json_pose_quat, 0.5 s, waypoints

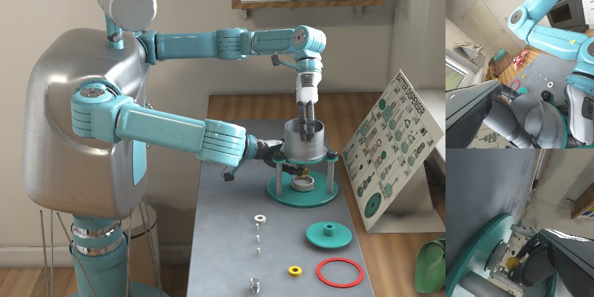R 584 -62 74, 83 -41 -38, 45 89 2, 13, tips 15 27 125, 16 65 125, 6 45 63. L 588 -67 196, 0 0 -100, 0 100 0, 96, tips 14 12 123, 21 -104 125, 4 -100 125. Base. Camera 448 -1522 865, -4 89 -45, 100 3 -3
{"right": {"position": [0.584, -0.062, 0.074], "rotation": [0.545, 0.199, 0.806, -0.121], "gripper": 0.013, "thumb": [0.015, 0.027, 0.125], "index": [0.016, 0.065, 0.125], "middle": [0.006, 0.045, 0.063]}, "left": {"position": [0.588, -0.067, 0.196], "rotation": [0.001, 0.000, 1.000, 0.000], "gripper": 0.096, "thumb": [0.014, 0.012, 0.123], "index": [0.021, -0.104, 0.125], "middle": [0.004, -0.100, 0.125]}, "base": [0.000, 0.000, 0.000]}

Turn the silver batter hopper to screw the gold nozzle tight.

{"right": {"gripper": 0.000, "thumb": [0.016, 0.038, 0.122], "index": [0.017, 0.056, 0.123]}, "left": {"position": [0.589, -0.066, 0.194], "rotation": [0.000, -0.335, 0.942, 0.004], "thumb": [0.014, 0.016, 0.120], "index": [0.021, -0.111, 0.121], "middle": [0.004, -0.106, 0.125]}}
